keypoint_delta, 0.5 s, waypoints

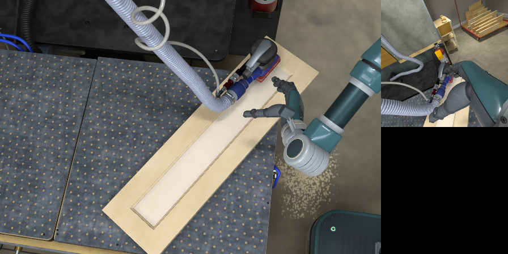R 109 1045 474, -68 55 49, 64 10 76, 96, tips 15 -12 123, 21 106 124, 4 106 125, -13 107 122, -28 104 102. Camera 1308, -6 93 36, 100 6 0

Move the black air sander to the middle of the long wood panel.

R537533630547558416441497464
